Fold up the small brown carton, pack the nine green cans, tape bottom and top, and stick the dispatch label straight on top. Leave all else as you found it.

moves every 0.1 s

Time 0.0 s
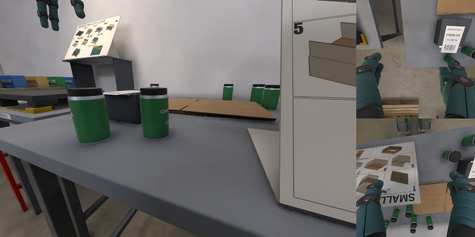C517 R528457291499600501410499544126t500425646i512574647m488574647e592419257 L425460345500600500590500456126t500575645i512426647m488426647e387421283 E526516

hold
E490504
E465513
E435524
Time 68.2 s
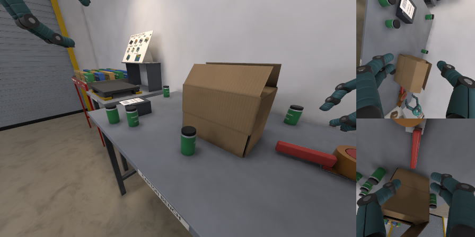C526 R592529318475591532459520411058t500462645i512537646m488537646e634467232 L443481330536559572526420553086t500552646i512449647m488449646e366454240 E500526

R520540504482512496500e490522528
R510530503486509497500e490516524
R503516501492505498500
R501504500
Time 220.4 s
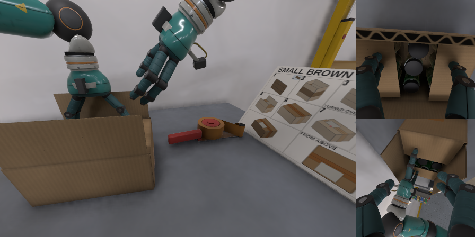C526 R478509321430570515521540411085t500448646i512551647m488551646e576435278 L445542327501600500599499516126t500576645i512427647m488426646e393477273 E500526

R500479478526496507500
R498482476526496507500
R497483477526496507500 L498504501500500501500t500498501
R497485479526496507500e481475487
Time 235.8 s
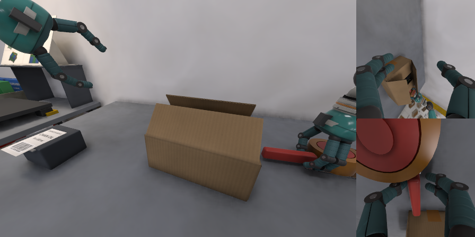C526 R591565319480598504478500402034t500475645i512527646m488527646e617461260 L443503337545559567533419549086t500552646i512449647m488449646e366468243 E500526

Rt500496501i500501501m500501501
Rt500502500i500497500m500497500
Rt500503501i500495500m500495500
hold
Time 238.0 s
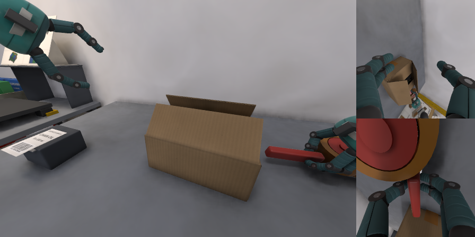C526 R590561315488590541481538410016t500481645i512514646m488514646e626456246 L441503337545559567533419549086t500552646i512449647m488449646e365467242 E500526

R498495494517500497500e518520472 L497499500
R499496492518500496500e516523472 L497500500
R499494492520500495500e514523472 L497500500
R499491492522500495500e512522473 L496499500
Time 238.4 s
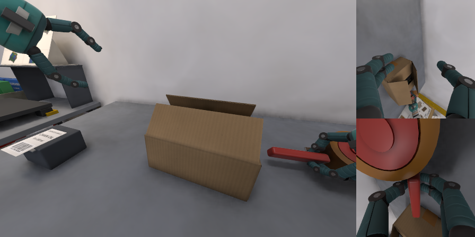C526 R590559312493580560483558420016t500481645i512514646m488514646e633465234 L440503337545559567533419549086t500552646i512449647m488449646e365467241 E500526

R498490490523500495500 L496502499
R497487490524500495500 L496501500
R497482490525499495500 L496499500
R497479489525499494500 L496500500
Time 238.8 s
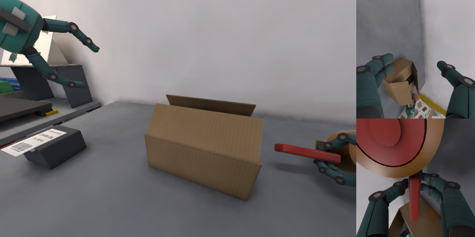C526 R589554308498556583487582445016t500482645i512516647m488514645e636473226 L438503337545559567533419549086t500552646i512449647m488449646e364466240 E500526

R499469493520502503500 L496500500
R502459499512504517500i500480491 L495500500
R509455504506505526500 L495500500
R513456507504505529500 L496500500
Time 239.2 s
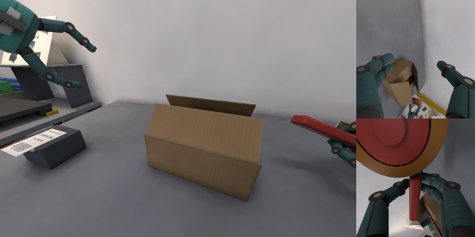C526 R590537307495532594467589468016t500482645i512516647m488514646e637467219 L436503337545559567533419549086t500552646i512449647m488449646e364466239 E500526

R518459509504506529500 L496500500
R521463510504506528500 L496500500
R524467511504506528500 L496501500
R526471513504506529500 L496501500
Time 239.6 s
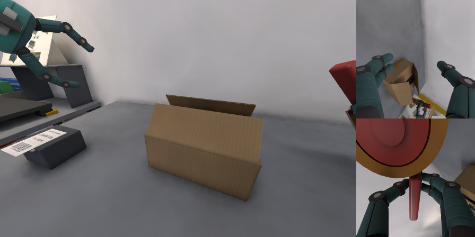C526 R598522310491525596433570476016t500482645i512516647m488514646e636454212 L435503337545559567533419549086t500552646i512449647m488449646e363465238 E500526

R528477514503506529500 L495500500
R529483514503506529500 L495500500
R529488514503507529500 L496500500
R529494514503507529500 L497500500
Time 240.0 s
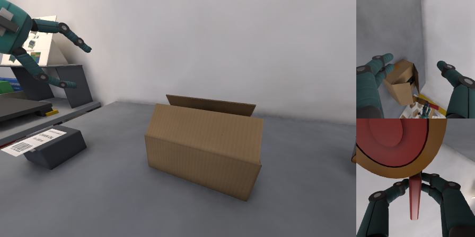C526 R611512317491514599406530487016t500482645i512516647m488514646e635451211 L432503337545559567533419549086t500552646i512449647m488449646e363465237 E500526

R528500513503506529500 L496500500
R528504513503506530500 L496500500
R526507513503505530500 L496500500
R525511512503505529500 L496500500
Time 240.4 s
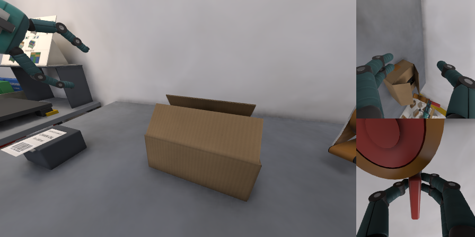C526 R624514323494506600401486495016t500482645i512515646m488514646e637457213 L431503337545559567533419549086t500552646i512449647m488449646e363465236 E500526

R524514512503505530500e502519512 L495500500e500500499
R523516512503505530500 L495500499e499498497
R522518511503505530500 L496500499
R521521510502505530500 L496500500
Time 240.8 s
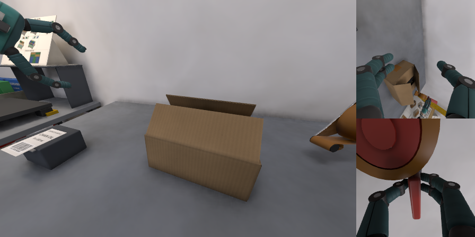C526 R634521328500500600417444500016t500481645i512514646m488514646e637466219 L429503337545559567533419549086t500552646i512449647m488449646e362464235 E500526

R519518509503504527500 L496500500
R515515507502503521500 L497500500
R509509504501502513500i500483493m500484494
R504503502
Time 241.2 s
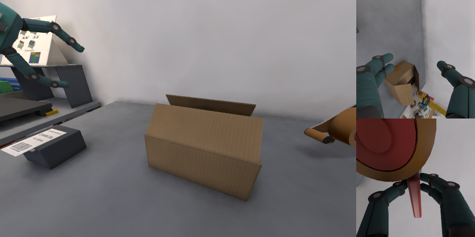C526 R641527331504497600437422501016t500481645i512514646m488514646e637475222 L428503337545559567533419549086t500552646i512449647m488449646e362464234 E500526

hold
R500499500500501501500
hold
R499499500500500501500
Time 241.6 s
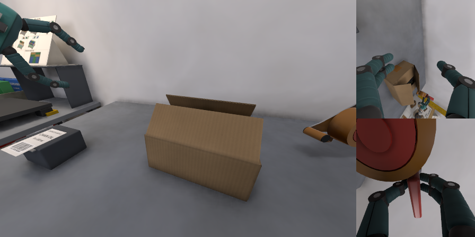C526 R641528332505497600439421501016t500481645i512514646m488514646e637475222 L428503337545559567533419549086t500552646i512449647m488449646e362464235 E500526

hold
hold
hold
hold
R500499499500500501500 L500499499
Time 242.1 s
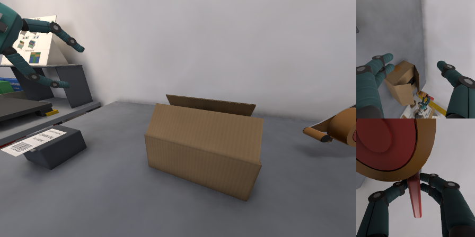C526 R641528332505497600439420501016t500481645i512514646m488514646e637475222 L428503337545559567533419549086t500552646i512449647m488449646e362464235 E500526

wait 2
R500499500
L499500500
hold
B500502498
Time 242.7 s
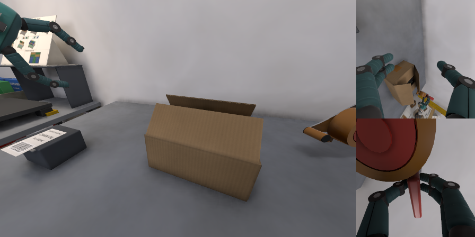C526 R641528332505497600440420501016t500481645i512514646m488514646e637475222 L428503337545559567533419549086t500552646i512449647m488449646e362464234 E500526

B501505496
B501509495
B501513493
B502516490
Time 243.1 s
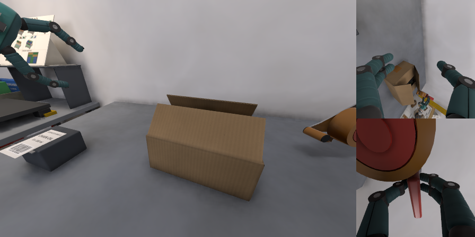C526 R641528332505497600440420501016t500481645i512514646m488514646e637475222 L428503337545559567533419549086t500552646i512449647m488449646e362464234 E500526

B502519488
B502522486
B503525485
B503527483
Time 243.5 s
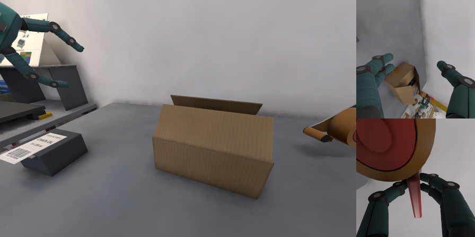C526 R641528332505497600440420501016t500481645i512514646m488514646e635475221 L428503337545559567533419549086t500552646i512449647m488449646e361464235 E500526

B503530482
B504532480
B504534479
B504535478
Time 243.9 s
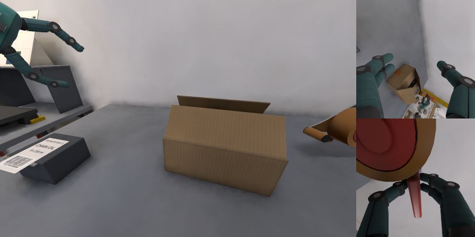C526 R641528332505497600440420501016t500481645i512514646m488514646e635475221 L428503337545559567533419549086t500552646i512449647m488449646e360464236 E500526

B504536477
B505538477
B505538476
B505538476
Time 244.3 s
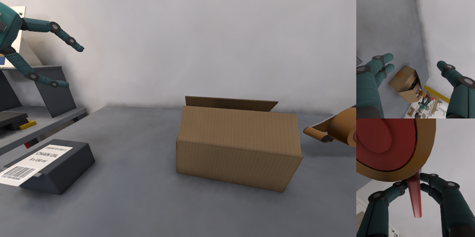C526 R641528332505497600440420501016t500481645i512514646m488514646e635475221 L428503337545559567533419549086t500552646i512449647m488449646e360464236 E500526

B504538476
B504538477
B504537477
B504536477
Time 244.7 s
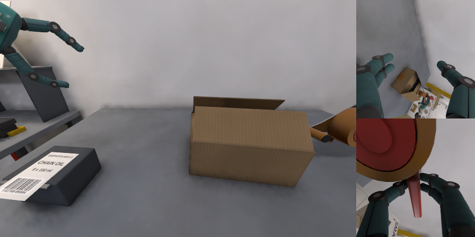C526 R641528332505497600440420501016t500481645i512514646m488514646e637475222 L428503337545559567533419549086t500552646i512449647m488449646e362464234 E500526

B504535478
B504534480
B504532481
B504529482
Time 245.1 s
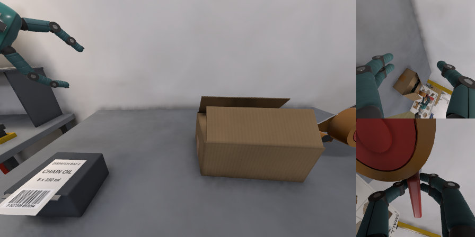C526 R641528332505497600440420501016t500481645i512514646m488514646e637475222 L428503337545559567533419549086t500552646i512449647m488449646e362464234 E500526

B503526483
B502523485
B502521487
B502518489
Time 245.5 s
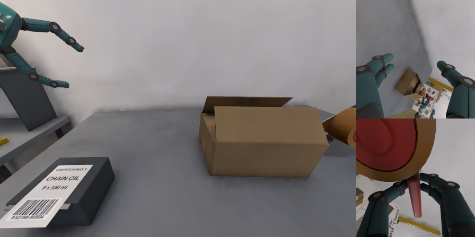C526 R641528332505497600440420501016t500481645i512514646m488514646e637475222 L428503337545559567533419549086t500552646i512449647m488449646e362464234 E500526

B502515491
B501511493
B501508495
hold
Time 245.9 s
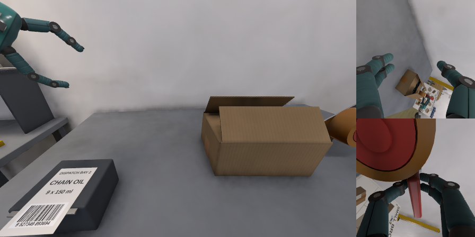C526 R641528332505497600440420501016t500481645i512514646m488514646e637475222 L428503337545559567533419549086t500552646i512449647m488449646e362464234 E500526

hold
Rt500523489i500485493
hold
hold
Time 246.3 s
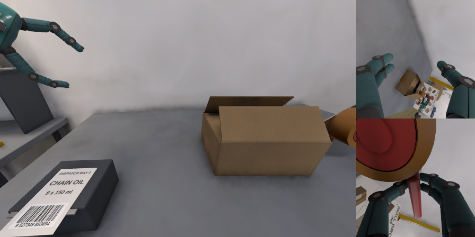C526 R641528332505497600440420501016t500481645i512514646m488514646e637475222 L428503337545559567533419549086t500552646i512449647m488449646e362464234 E500526

hold
L514502499496499499500
L531503499490498498500
L548504499485496498500
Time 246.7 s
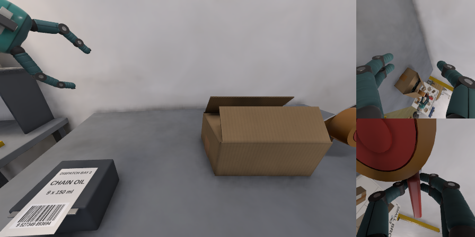C526 R641528332505497600440420501016t500481645i512514646m488514646e637475222 L432504337545562564532421553086t500552646i512449647m488449646e364466239 E500526

L557505499483495498500
L562505498482495497500
L563503497482495497500e537505549
L563502497483495497500
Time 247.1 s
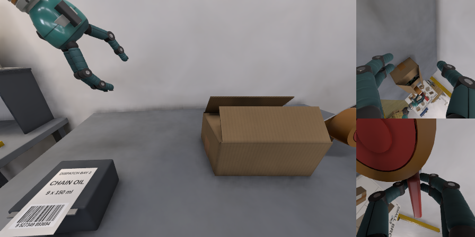C526 R641528332505497600440420501016t500481645i512514646m488514646e637475222 L460506335544576548523439576086t500552646i512449647m488449646e377470260 E500526

L562500498484496497500
L562500497485496498500
L562498497486496498500
L562497497486496497500
